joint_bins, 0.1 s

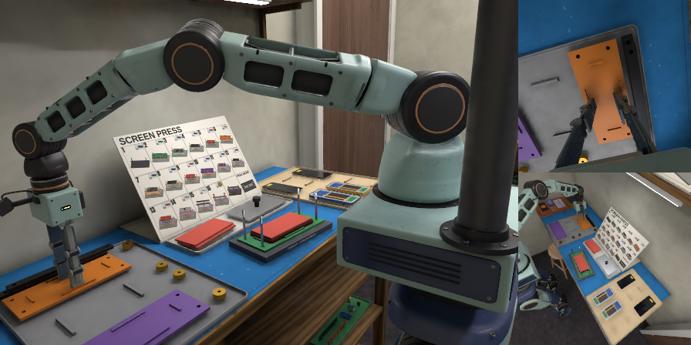R joints -38 70 -20 50 21 63 114, 609 341 39, 0 0 -100, 100 -3 0, 41. Torso joints 430. Base. Camera -135 634 430, 60 -75 -28, -79 -61 -5

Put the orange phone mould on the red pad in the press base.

127 126 128 133 128 125 128 76 128 128 128 128
